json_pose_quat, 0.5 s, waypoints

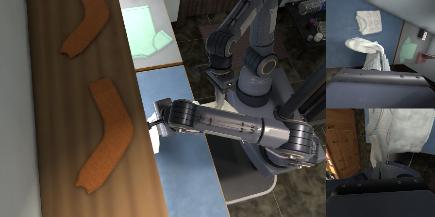R 331 -6 456, -5 40 -91, 13 -90 -41, 2. L 563 9 452, 18 -40 -90, 6 -91 42, 4. Base. Camera 724 431 1450, -17 -41 -90, -96 26 7
{"right": {"position": [0.331, -0.006, 0.456], "rotation": [0.208, -0.976, -0.069, 0.012], "gripper": 0.002}, "left": {"position": [0.563, 0.009, 0.452], "rotation": [0.210, 0.973, 0.049, 0.080], "gripper": 0.004}, "base": [0.000, 0.000, 0.000]}

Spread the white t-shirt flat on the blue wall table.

{"right": {"position": [0.328, 0.016, 0.473], "rotation": [0.214, -0.975, -0.067, 0.014], "gripper": 0.000}, "left": {"position": [0.560, 0.024, 0.469], "rotation": [0.206, 0.974, 0.048, 0.082], "gripper": 0.000}, "base": [0.000, -0.001, 0.002]}
